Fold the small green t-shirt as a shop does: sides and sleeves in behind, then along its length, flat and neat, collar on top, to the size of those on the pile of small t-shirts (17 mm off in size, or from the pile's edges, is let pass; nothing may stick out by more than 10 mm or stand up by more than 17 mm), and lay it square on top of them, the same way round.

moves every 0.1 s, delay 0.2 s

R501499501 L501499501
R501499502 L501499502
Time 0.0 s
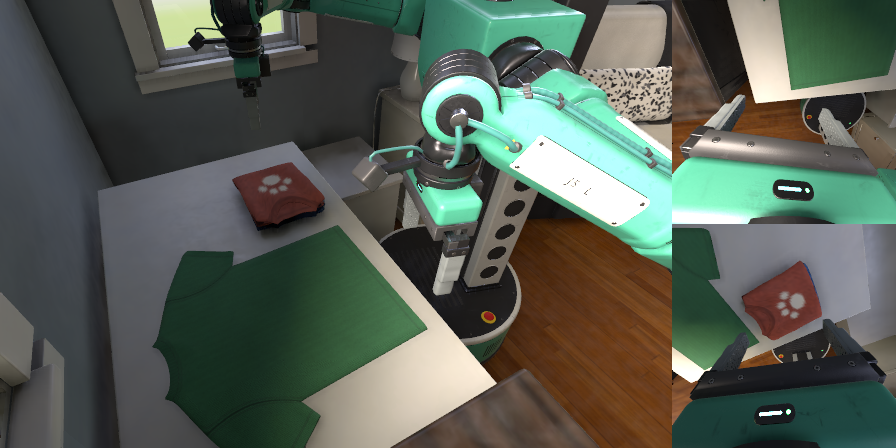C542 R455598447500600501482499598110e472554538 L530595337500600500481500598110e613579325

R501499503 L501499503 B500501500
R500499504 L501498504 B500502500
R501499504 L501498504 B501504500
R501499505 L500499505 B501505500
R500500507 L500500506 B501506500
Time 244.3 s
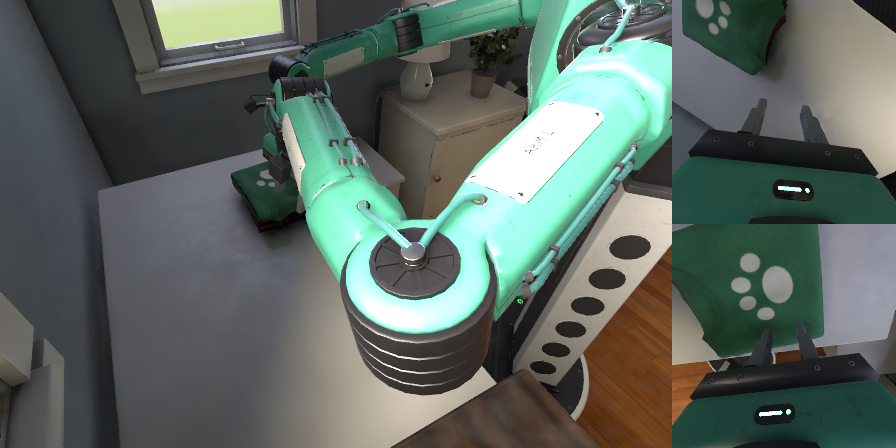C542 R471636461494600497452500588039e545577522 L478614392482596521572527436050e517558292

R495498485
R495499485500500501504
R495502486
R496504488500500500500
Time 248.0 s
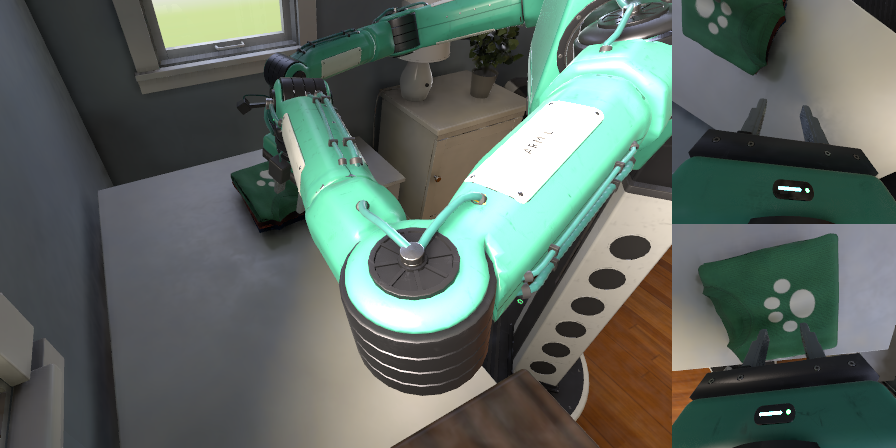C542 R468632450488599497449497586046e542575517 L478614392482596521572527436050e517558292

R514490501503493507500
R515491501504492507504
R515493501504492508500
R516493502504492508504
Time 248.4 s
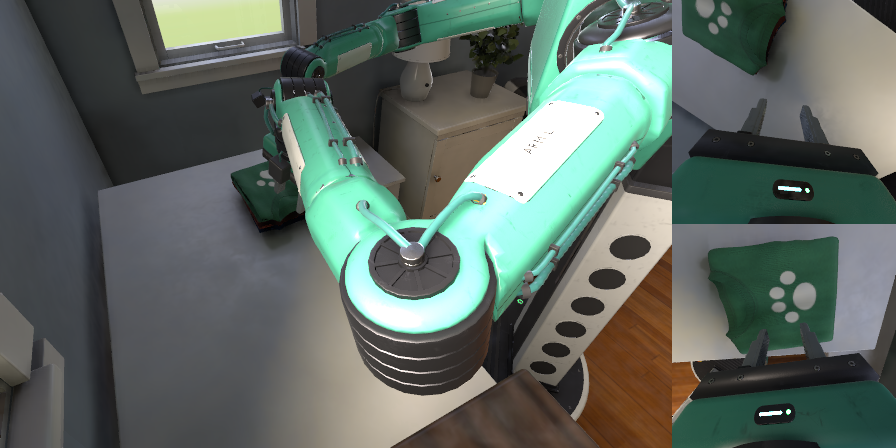C542 R474628450477597499440487579046e545574524 L478614392482596521572527436050e517558292

R517494501505491508500
R517495502506491508500
R517496502506491508500
R517498502507491508504e503494509
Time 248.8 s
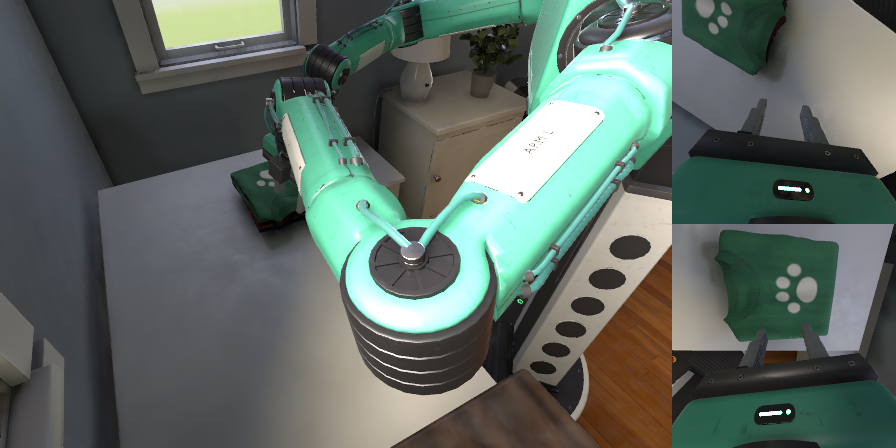C542 R480625451467594502434475570052e547573528 L478614392482596521572527436050e517558292

R517499502507492509500
R517500502507492509500
R517500502508492509500
R517501502508492509500
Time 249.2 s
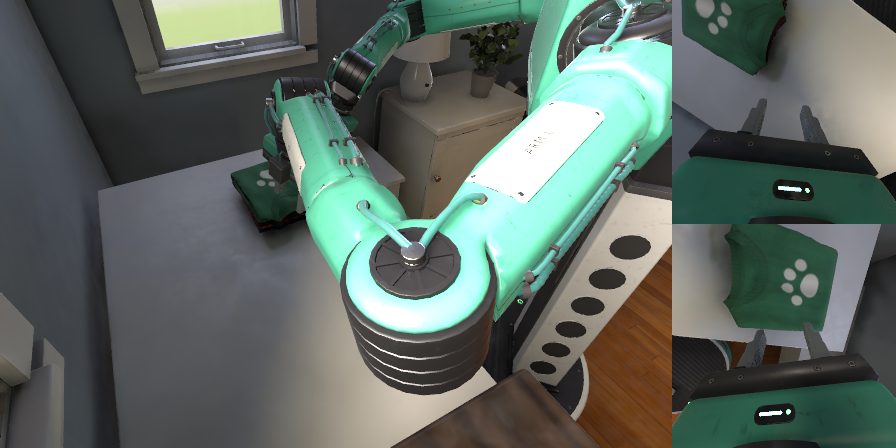C542 R488625451453588507429458556056e549571533 L478614392482596521572527436050e517558292

R516503502508493509500
R516504502508493510504
R516504502508493510500
R516504502507494510500
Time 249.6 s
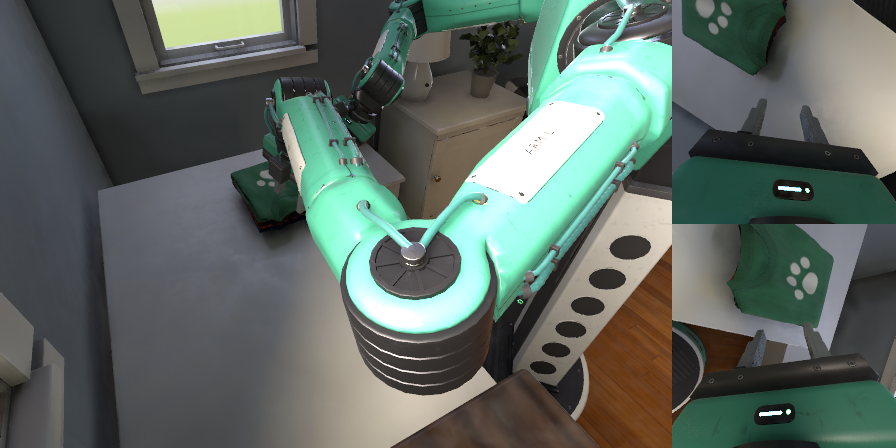C542 R494626452440579511430442542056e551571535 L478614392482596521572527436050e517558292

R515505502507495510500
R514506501507494511503e500503498
R514506501507495511500e499503497
R514506501506495511500
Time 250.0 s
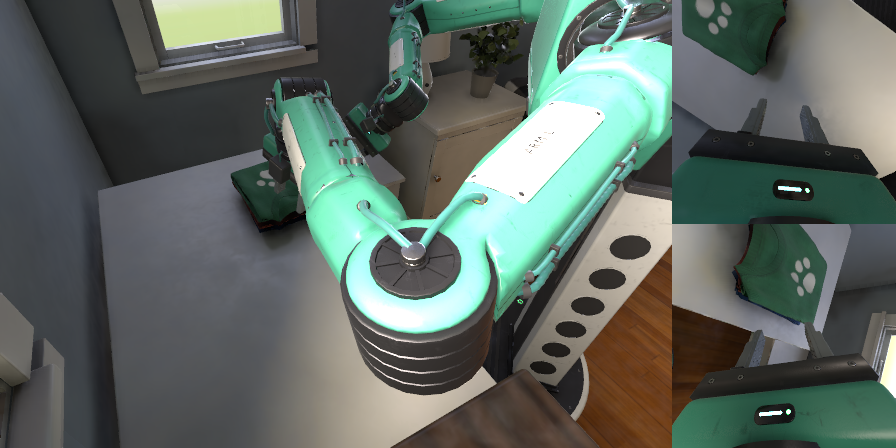C542 R500628452429569513436429530060e552572535 L478614392482596521572527436050e517558292

R513506500505495511500
R512506500505496511503
R512506501505497511500
R511506501504497510500
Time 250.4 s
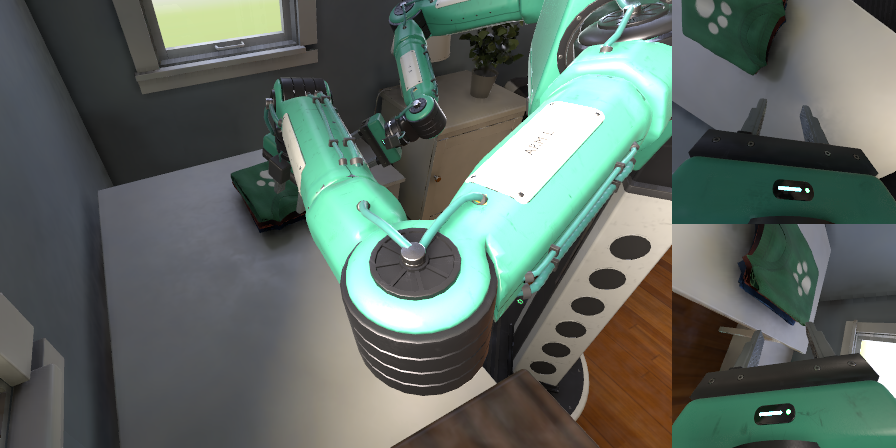C542 R505631452418555513447417517063e552575534 L478614392482596521572527436050e517558292

R511506500504497510500
R510506500504497510500
R509506500503497509500e506513499
R509506501502497509503e512518503
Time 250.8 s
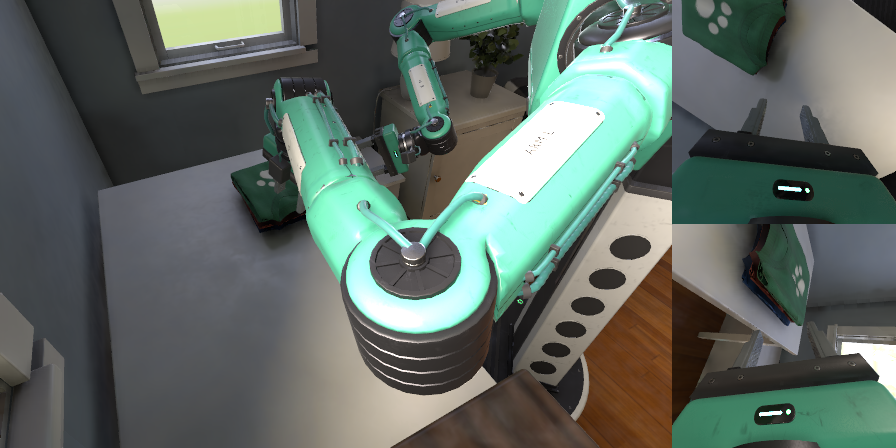C542 R510633452409541512460409509066e553579532 L478614392482596521572527436050e517558292

R509505501502498509500e513520503
R508504500502498508503e511517502
R507504500501498507500e510513502
R506504500501498506500e510512502
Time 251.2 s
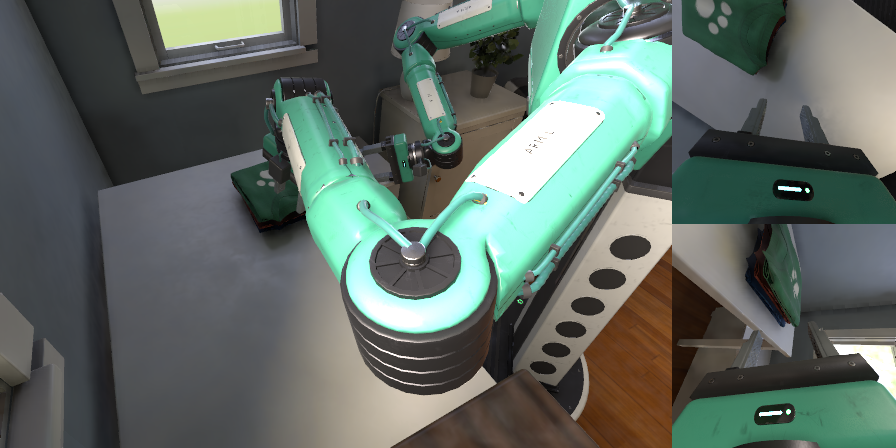C542 R513636452404528509473404504069e557587532 L478614392482596521572527436050e517558292

R506503501501498506500e510511502
R505502501500499505500e509510502
R504501500e505506501
Re502502501
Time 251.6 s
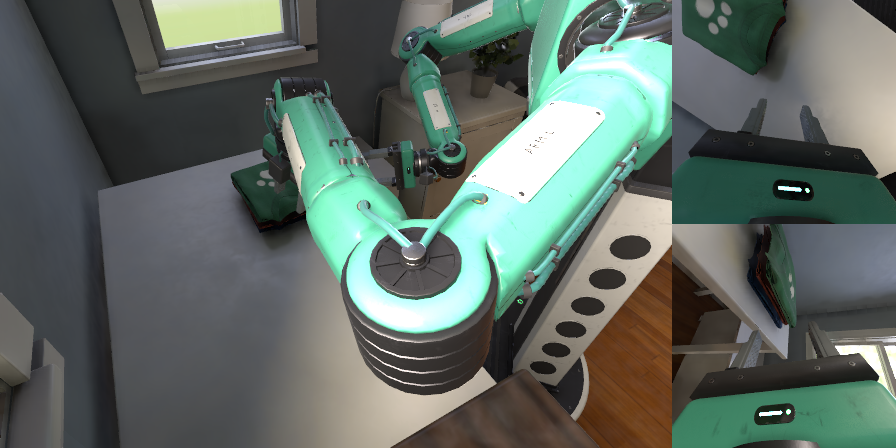C542 R516638452402518507482402501070e561592533 L478614392482596521572527436050e517558292

R501499500
hold
hold
hold
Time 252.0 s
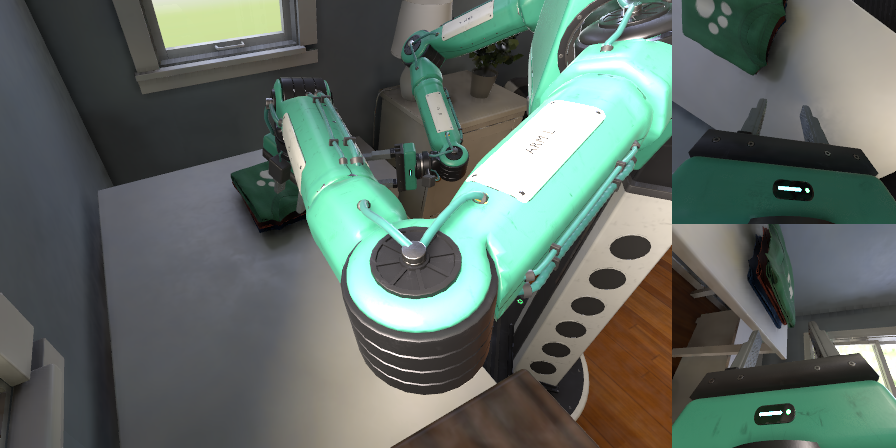C542 R517639452401516506484401501070e562594533 L478614392482596521572527436050e517558292

hold
hold
hold
hold
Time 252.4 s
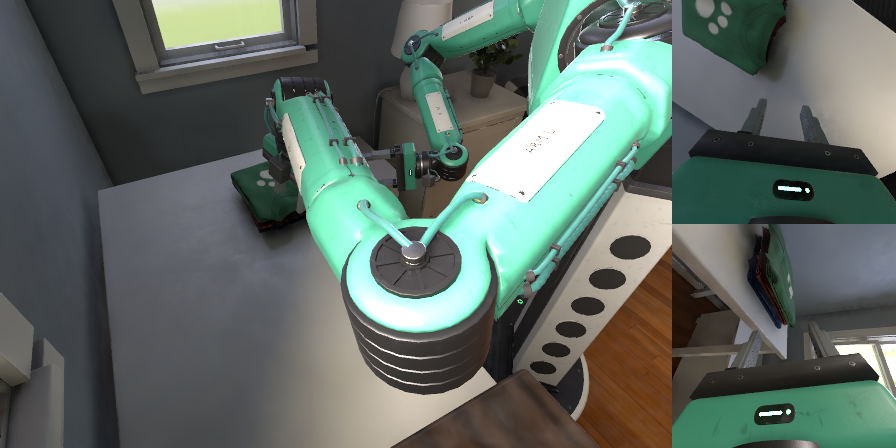C542 R517639452401516506484401501070e562594533 L478614392482596521572527436050e517558292

hold
hold
hold
hold
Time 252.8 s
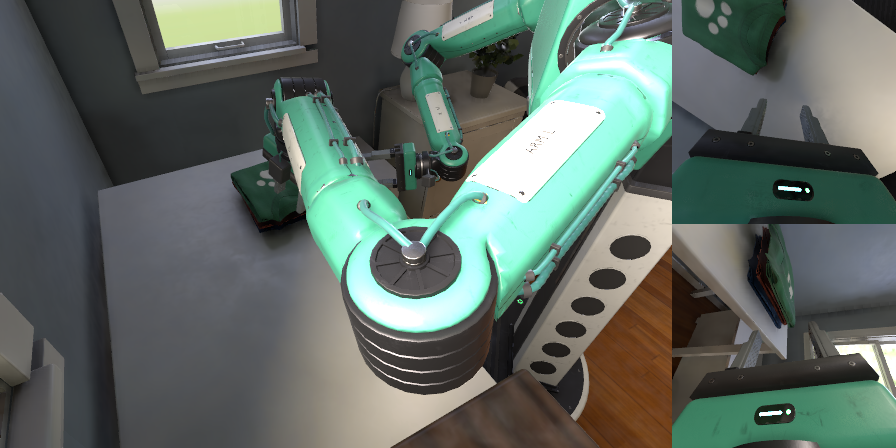C542 R516639452401516506484401501070e562594533 L478614392482596521572527436050e517558292

done
